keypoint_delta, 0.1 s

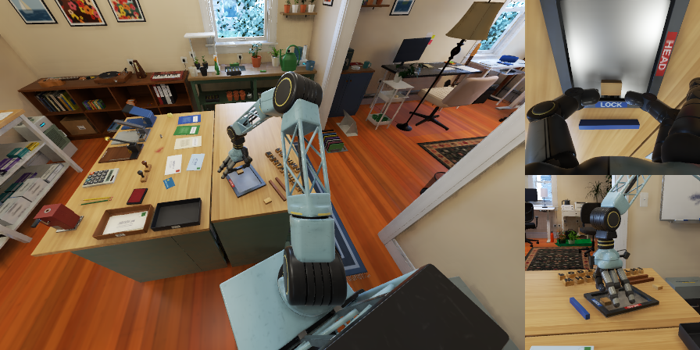R -146 803 791, -4 100 -4, -87 -5 -50, 39, tips 0 -32 158, 30 124 157, 0 30 160, -30 124 157. Camera 845, 0 74 68, 100 0 0

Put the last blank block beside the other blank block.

R497511502504500505496500500t500499500i500500500m500500500r500500500
